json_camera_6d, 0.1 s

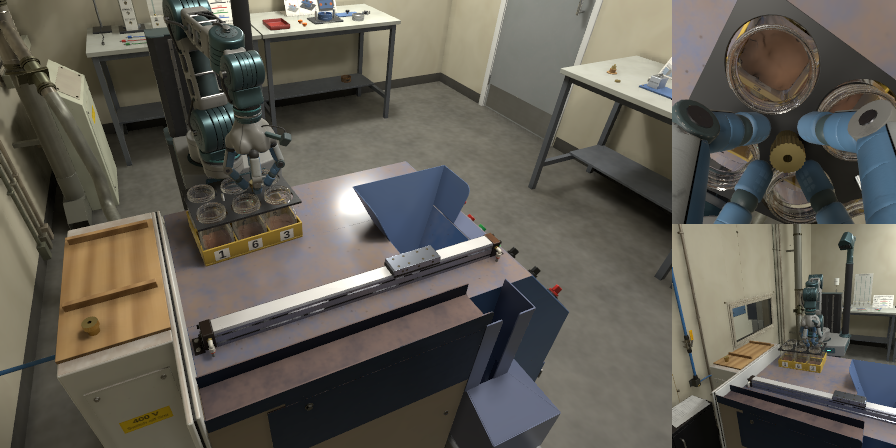R -190 -102 1032, -1 79 61, -97 15 -21, 34, tips 0 -27 157, 27 0 158, 0 27 158, -26 0 157. Base. Camera 696, 1 -79 -62
{"arm": {"position": [-0.190, -0.102, 1.032], "rotation": [0.259, 0.596, -0.760, -0.966, 0.150, -0.212], "gripper": 0.034, "thumb": [0.000, -0.027, 0.157], "index": [0.027, 0.000, 0.158], "middle": [0.000, 0.027, 0.158], "ring": [-0.026, 0.000, 0.157]}, "base": [0.000, 0.000, 0.000]}

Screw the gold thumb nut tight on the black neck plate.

{"arm": {"position": [-0.191, -0.102, 1.033], "rotation": [0.707, 0.445, -0.549, -0.707, 0.431, -0.561], "gripper": 0.035, "thumb": [0.000, -0.027, 0.157], "index": [0.027, 0.000, 0.157], "middle": [0.000, 0.027, 0.158], "ring": [-0.027, 0.000, 0.157]}, "base": [0.000, 0.000, 0.000]}
